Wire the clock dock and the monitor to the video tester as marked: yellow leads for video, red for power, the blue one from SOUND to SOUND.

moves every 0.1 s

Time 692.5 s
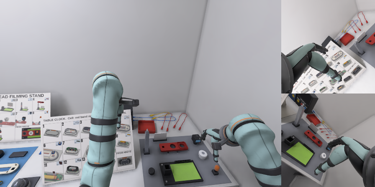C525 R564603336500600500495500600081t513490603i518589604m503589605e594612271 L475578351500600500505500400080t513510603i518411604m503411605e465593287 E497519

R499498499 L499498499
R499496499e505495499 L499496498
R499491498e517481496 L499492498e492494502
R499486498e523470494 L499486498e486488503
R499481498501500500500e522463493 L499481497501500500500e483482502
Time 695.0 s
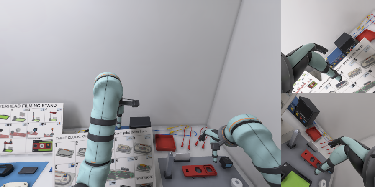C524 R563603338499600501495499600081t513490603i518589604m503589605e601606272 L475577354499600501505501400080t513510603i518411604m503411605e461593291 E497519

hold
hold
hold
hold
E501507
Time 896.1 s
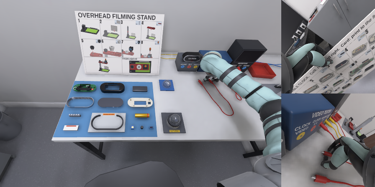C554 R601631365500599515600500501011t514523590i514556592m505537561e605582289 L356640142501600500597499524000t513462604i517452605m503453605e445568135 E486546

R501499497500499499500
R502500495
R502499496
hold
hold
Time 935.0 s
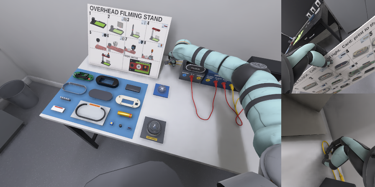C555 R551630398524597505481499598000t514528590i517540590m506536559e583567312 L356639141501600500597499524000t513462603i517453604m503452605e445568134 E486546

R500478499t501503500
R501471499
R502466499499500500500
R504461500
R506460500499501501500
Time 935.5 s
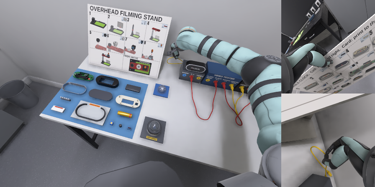C555 R551614398524597505481500598000t514529590i517540591m506537558e586560312 L356639141501600500597499524000t513462603i517453604m503452605e445568134 E486546

R510460500499501502500
R513460500499500503500i500498499
R516461499499500504500
R518462499499500505500
R520462500499500505500t500503499
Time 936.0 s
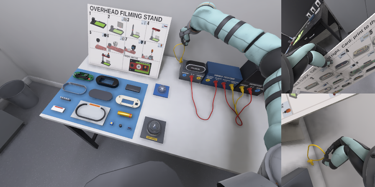C555 R558593398518598503481500598000t515529591i516540591m506537558e592550310 L356639141501600500597499524000t513462603i517453604m503452605e445568134 E486546

R521462500499500505500e510481494
R523463498499500504500e510482493
R524466495499500504500i501497499
R525466493500500504500
R525467491500500504500
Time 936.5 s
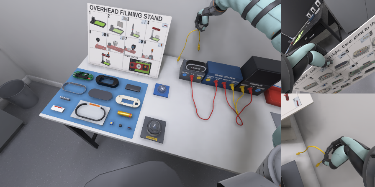C555 R570574396509600502481500598000t515529591i518539591m506537558e598541305 L356639141501600500597499524000t513462603i517453604m503452605e445567134 E486546

R526469489499500503500
R527471489499500503500
R527471489499500503500
R528470489499500503500i499498498
R528471489499500503500
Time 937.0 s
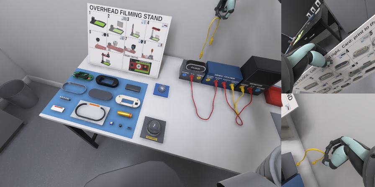C555 R583559391504600501481500598000t515529591i518539591m506537558e604535300 L356639141501600500597499524000t513462603i517453604m503452605e445567134 E486546

R528472488499500503500
R528472487500500503500
R527472487500500502500
R527473488499501502500
R525475489499500503500
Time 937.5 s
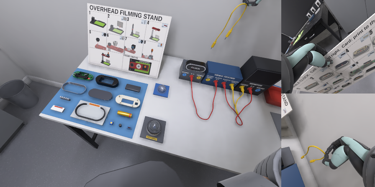C555 R600543384498600500481500598000t514529591i517539591m506537558e605530296 L356639141501600500597499524000t513462603i517453604m503452605e445567134 E486546

R521479491499500502500
R516483493
R508490496500500500500
R502495498
R500498499
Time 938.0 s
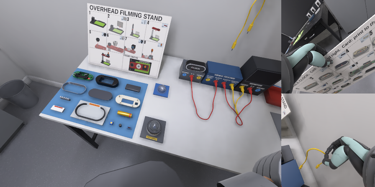C555 R607536381495600499481500598000t514529591i517539591m506537558e604527297 L356639141501600500597499524000t513462603i517453604m503452605e445567134 E486546

hold
hold
hold
R500498500
R499498500
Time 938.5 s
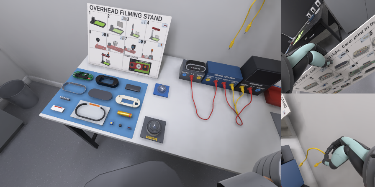C555 R607537381496600499481500598000t514529591i517539591m506537558e604527297 L356639141501600500597499524000t513462603i517453604m503452605e445567134 E486546

hold
hold
hold
hold
hold
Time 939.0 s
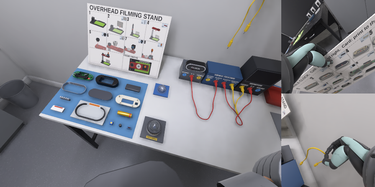C555 R607536381496600499481500598000t514529591i517539591m506537558e604527297 L356639141501600500597499524000t513462603i517453604m503452605e445567134 E486546

hold
hold
hold
Lt506475487m501511494
hold
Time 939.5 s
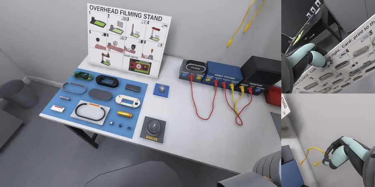C555 R607536381496600499481500598000t514529591i517539591m506537558e604527297 L356639141501600500597499524000t513462604i517453604m504452605e445567134 E486546

hold
Lt505475486m500512493
hold
B495503500
B485508500
